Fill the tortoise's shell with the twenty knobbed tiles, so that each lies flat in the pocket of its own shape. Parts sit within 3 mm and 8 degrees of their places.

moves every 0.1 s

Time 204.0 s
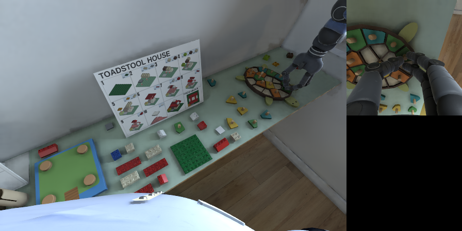C555 R651642395500600499550499413000t500488676i515514679m485505676e672519294

R498500499t500504498i500489495
R498500499
R499500499
R499500499
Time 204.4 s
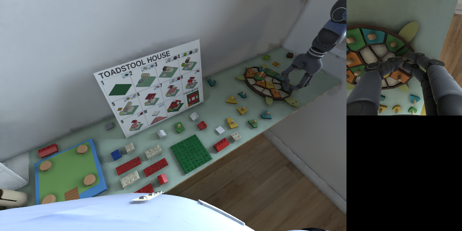C555 R651643395500600499550499413000t500487677i515513678m485505676e672519294

R499500499
R499500499
R499500500
hold
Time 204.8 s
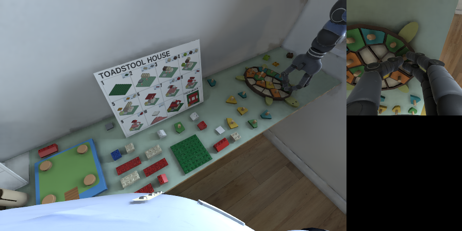C555 R651644395500600499550500413000t500487676i515513678m485505676e672520294

hold
Ri500492497
Rt500502499i500497499
R499499499t500499500i500501500
Rt500498500i500502500m500502500
Rt500496500i500503500m500504500
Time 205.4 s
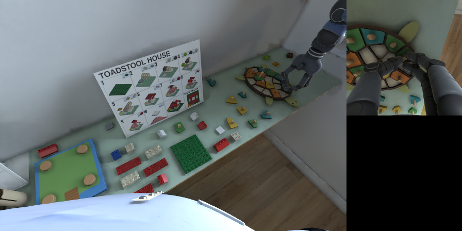C555 R651644395500600499550500413002t500486676i515515678m485506676e672520294

Rt500495500i500504500m500505500
Rt500492500i500507500m500510501
R499499499t500492501i500507500m500510502
Ri500506500
